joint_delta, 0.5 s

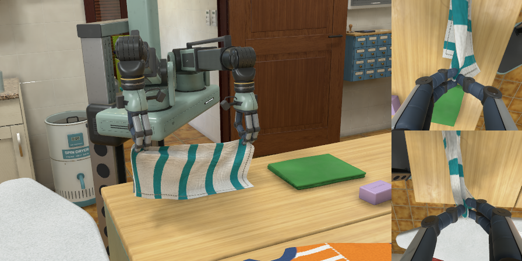R joints 65 106 130 0 -106 -26, 274 -649 1041, 0 0 -100, 78 -63 0, 0, tips 0 7 141, 12 24 146, -12 24 146. L joints -51 98 257 0 -94 12, 480 -368 980, 4 -5 -100, -78 63 -7, 0, tips 0 7 142, 12 -6 145, -12 -6 145. Torso joints 624. Camera 853 -1560 1404, -39 87 -30, 92 40 -4

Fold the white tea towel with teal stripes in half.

R485489555499512515500t500513491i500486496m500485495 L500533505463639498500t500484492i500514493m500515492
